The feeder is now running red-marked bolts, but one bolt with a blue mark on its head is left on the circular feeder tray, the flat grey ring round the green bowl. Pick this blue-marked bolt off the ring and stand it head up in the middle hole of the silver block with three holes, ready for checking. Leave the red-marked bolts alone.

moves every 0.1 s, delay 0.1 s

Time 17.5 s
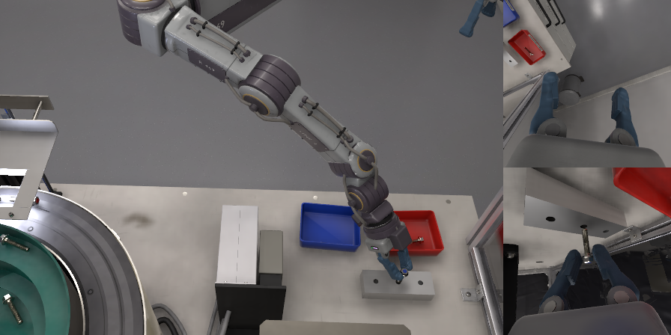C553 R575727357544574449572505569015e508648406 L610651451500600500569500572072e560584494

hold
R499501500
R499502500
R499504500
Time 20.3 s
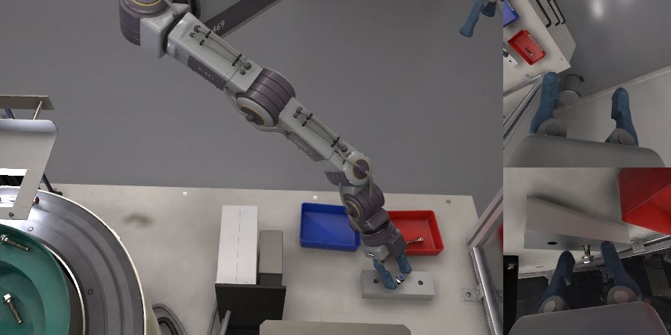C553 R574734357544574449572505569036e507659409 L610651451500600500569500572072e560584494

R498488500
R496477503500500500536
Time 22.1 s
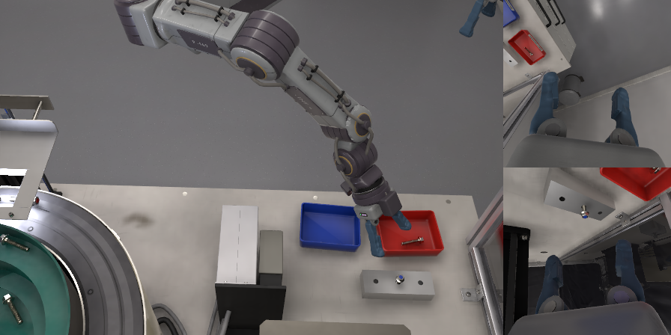C553 R568710365544574449572505569072e506624402 L610651451500600500569500572072e560584494

hold
hold
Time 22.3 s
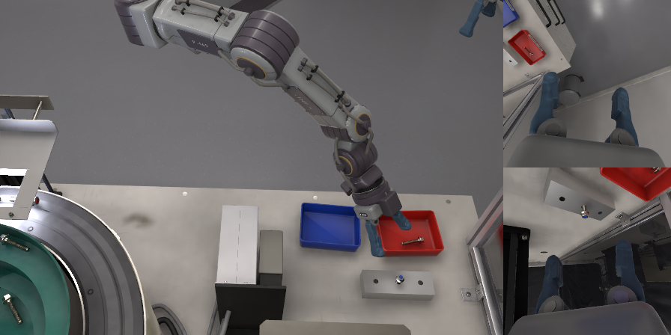C553 R568710365544574449572505569072e506624402 L610651451500600500569500572072e560584494

done
